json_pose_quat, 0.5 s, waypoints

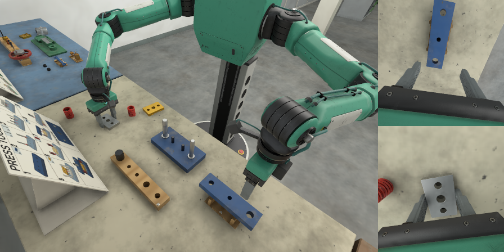R 678 -191 13, 0 0 -100, 100 2 0, 54. L 665 437 178, 1 0 -100, -100 10 -1, 80. Camera 997 453 631, -59 -41 -70, -61 79 6
{"right": {"position": [0.678, -0.191, 0.013], "rotation": [0.001, 0.699, 0.715, 0.002], "gripper": 0.054}, "left": {"position": [0.665, 0.437, 0.178], "rotation": [0.001, -0.671, 0.741, -0.003], "gripper": 0.080}}

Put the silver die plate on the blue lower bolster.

{"right": {"position": [0.678, -0.189, 0.050], "rotation": [0.001, 0.702, 0.712, 0.000], "gripper": 0.044}, "left": {"position": [0.665, 0.438, 0.179]}}
